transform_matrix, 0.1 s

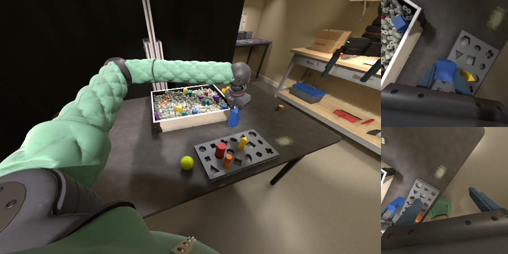R 834 -304 398, 0 0 -100, 0 -100 0, 110. L 726 42 199, 24 -13 -96, -53 -85 -2, 40. Base. Head 24 42. Camera 140 33 587, 67 30 -68, 41 -91 0
right matrix: 1.000 0.000 -0.003 0.834 0.000 -1.000 -0.001 -0.304 -0.003 0.001 -1.000 0.398; gripper: 0.110
left matrix: 0.812 -0.531 0.241 0.726 -0.515 -0.847 -0.133 0.042 0.275 -0.016 -0.961 0.199; gripper: 0.040
base: 0.000 0.000 0.000
head: 0.423 0.736

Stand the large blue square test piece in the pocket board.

right matrix: 1.000 0.000 -0.003 0.835 0.000 -1.000 -0.001 -0.305 -0.003 0.001 -1.000 0.399
left matrix: 0.817 -0.524 0.242 0.709 -0.507 -0.852 -0.131 -0.013 0.275 -0.015 -0.961 0.193; gripper: 0.016
